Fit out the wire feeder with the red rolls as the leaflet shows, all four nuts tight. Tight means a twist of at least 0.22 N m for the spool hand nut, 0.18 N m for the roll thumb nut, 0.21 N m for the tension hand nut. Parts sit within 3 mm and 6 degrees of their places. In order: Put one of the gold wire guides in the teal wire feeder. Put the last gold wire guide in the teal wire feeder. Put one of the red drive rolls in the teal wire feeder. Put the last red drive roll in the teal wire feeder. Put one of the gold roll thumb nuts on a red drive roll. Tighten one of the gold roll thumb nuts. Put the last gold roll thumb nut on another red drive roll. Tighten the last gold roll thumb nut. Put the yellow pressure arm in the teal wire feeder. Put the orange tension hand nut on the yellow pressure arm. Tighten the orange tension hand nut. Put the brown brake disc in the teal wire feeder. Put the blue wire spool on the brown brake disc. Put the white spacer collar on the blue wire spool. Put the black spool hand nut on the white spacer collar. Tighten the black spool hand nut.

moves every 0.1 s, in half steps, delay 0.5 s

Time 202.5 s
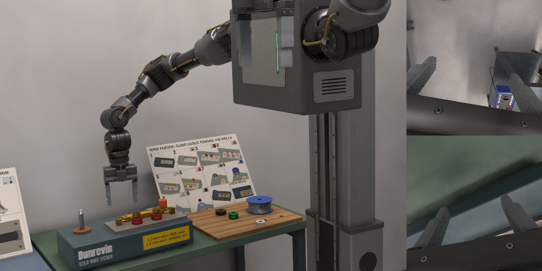C509 R428627710500600500596500527079e467517736 L525504464500600500541500409110e586426482

R597502560
R599504555500500500506
R603506550
R606506542500500500503
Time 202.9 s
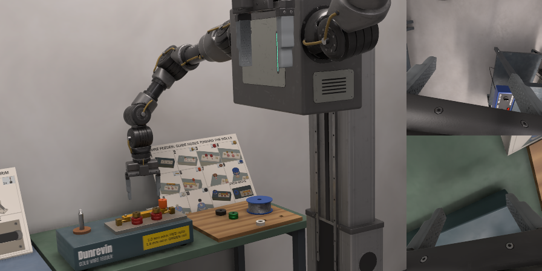C509 R446627726500600500596500527094e478509747 L525504464500600500541500409110e586426482

R607504537
R608506534
R610508528
R613508522
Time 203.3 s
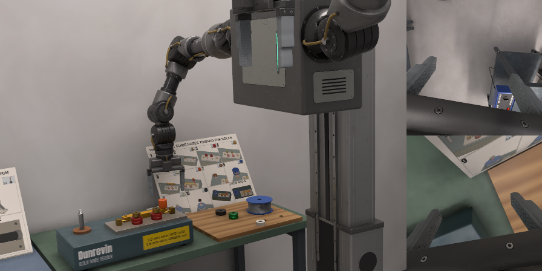C509 R466628739500600500596500527107e486501753 L525504464500600500541500409110e586426482

R613508518
R611510514
R615512509
R613512506e514560497
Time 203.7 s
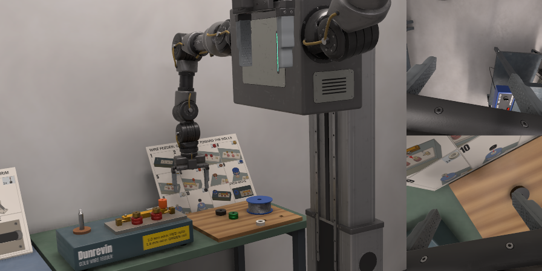C509 R488629747500600500596500527110e490497755 L525504464500600500541500409110e586426482

R611514502
R606516498
R598516496
R583518493
